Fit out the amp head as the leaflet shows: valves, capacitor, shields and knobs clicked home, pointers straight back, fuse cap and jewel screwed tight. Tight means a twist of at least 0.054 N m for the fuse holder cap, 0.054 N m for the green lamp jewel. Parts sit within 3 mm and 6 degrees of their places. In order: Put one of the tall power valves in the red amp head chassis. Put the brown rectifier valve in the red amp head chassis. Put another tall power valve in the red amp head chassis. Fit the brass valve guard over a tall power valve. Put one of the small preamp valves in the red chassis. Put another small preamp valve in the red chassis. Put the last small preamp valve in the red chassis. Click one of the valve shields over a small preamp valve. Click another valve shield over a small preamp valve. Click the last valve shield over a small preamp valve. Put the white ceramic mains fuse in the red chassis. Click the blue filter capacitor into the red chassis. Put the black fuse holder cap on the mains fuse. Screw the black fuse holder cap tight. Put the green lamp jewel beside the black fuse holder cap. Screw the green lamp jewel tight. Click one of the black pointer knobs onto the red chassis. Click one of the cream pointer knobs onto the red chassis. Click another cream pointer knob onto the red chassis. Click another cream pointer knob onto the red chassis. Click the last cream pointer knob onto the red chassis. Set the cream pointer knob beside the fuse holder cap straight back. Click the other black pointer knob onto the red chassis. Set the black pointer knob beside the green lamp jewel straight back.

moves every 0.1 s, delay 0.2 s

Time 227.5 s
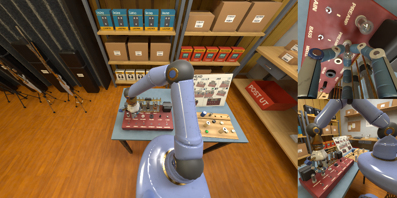C552 R473674347501600501509499600014t500486646i513507646m486508646e526556321 E500552

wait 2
R501499500
R501498500
hold
Rm522488486
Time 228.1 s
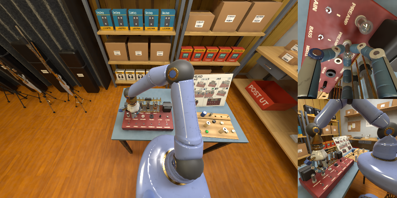C552 R473674347501600501509499600014t500486646i513507646m486508646e526556321 E500552

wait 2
Rt500508496i489494494m511493494
Rt500499500i499500500m501500500
Ri501500500m499500500
R500498500t500499500i501501500m499501500
R500496500t500499499i501501499m499501499
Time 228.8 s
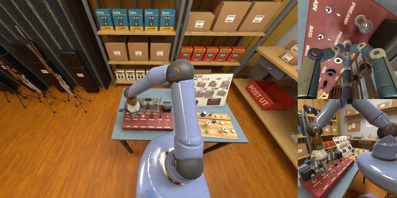C552 R473673347501600501509499600017t500484646i514507647m485509647e527556321 E500552

R500491500t500498499i502501499m498501499
R500482500t500492500i506504500m495503500
R501472500
R504461500
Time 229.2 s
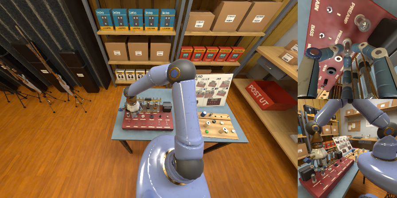C552 R473671347501600501509499600021t500482646i516509646m483510646e527555320 E500552

R509454500t500499500
R523456501e522479474
R538463502e527480471
R549473502499501499500e527481469
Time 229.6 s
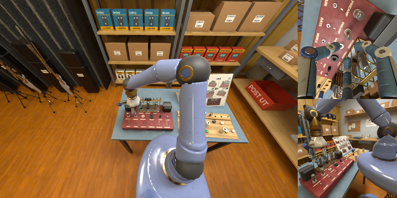C552 R476653347501600501509499600033t500475646i521512647m479512647e532547312 E500552

R554482502
R556490502
R557494502
R558497502499501500500
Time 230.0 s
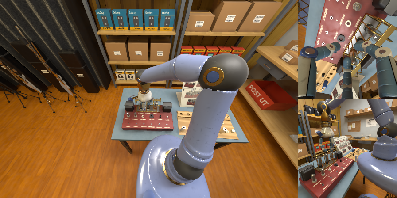C552 R496643348501600501510499600033t500476646i521512647m479512647e543539298 E500552

R558499502
R558500503500501499500e512497484
R557500503500501499500e512498487
R558500502e512499489
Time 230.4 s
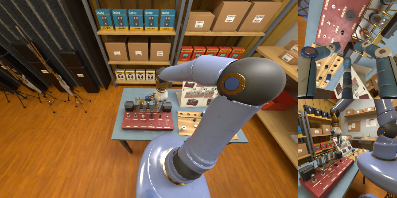C552 R521642349500600501511499599033t500476646i521512647m479512647e548535287 E500552

R557500501500501499500e512500492
R557499502e514502494
R557499502499501499500
R558500502499502499500
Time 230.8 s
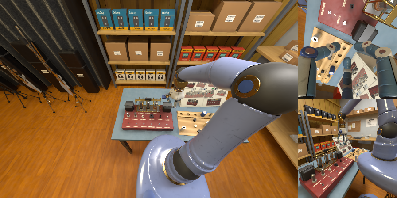C552 R545642350500600501512499599033t500476646i521512647m479512647e554534282 E500552

R557500502
R558500502
R557500502500501499500
R558500503e528511501
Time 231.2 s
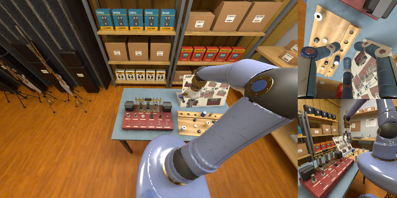C552 R570642350500600500514500599033t500476646i521512647m479512647e562536281 E500552

R557501503500501499500e530513501
R557503502e529515502
R556505502500501499500
R555511503
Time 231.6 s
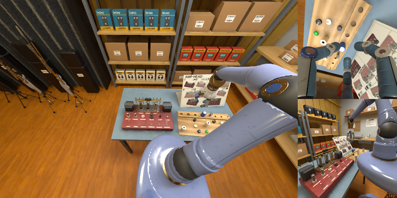C552 R594642351500600500515500599033t500476646i521512647m479512647e574541282 E500552

R553517503500501499500
R549526502
R543534502501501499500
R532542502e526529510
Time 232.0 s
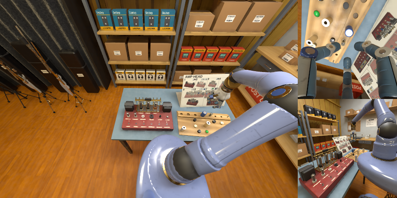C552 R617648352500600499516501599033t500476646i521512647m479512647e586550284 E500552

R521544503e522527510
R511538502e514520509
R503530501500501499500e508514507
R500516501
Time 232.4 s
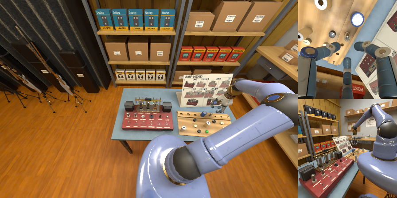C552 R630665352499600499517501599033t500476646i521512647m479512647e597562288 E500552

hold
hold
R499500500
R499502500
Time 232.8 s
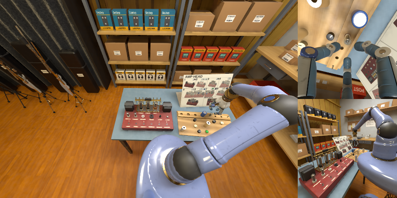C552 R631671353500600499517501598033t500476646i521512647m479512647e600566290 E500552

R500510500
R499519499
R499523499
R499524499
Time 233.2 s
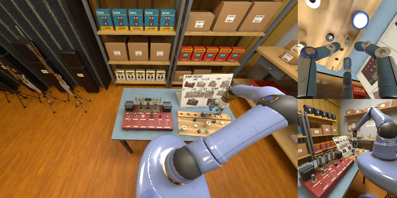C552 R630674353500600499517500598033t500476646i521512647m479512647e600567291 E500552

R500520500501500500500
R500515500
R500508500
hold
